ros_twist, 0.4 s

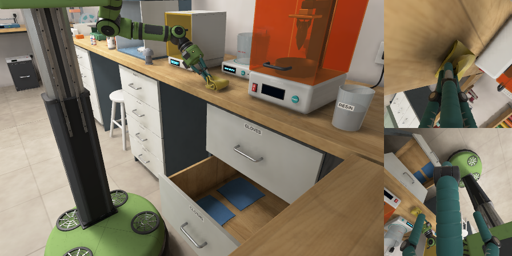R 410 51 1272, 0 0 -100, 0 -100 0, 102. L 138 511 892, 69 18 -70, 22 87 44, 6. Camera 900 -177 1196, -70 54 -47, 62 78 -1

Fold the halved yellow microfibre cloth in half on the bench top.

right_twist: {linear: {x: 0.000, y: 0.000, z: 0.000}, angular: {x: 0.00, y: 0.00, z: 0.00}}
right_gripper: {position: 0.102}
left_twist: {linear: {x: 0.007, y: 0.001, z: 0.014}, angular: {x: -0.02, y: 0.05, z: -0.02}}
left_gripper: {position: 0.005}
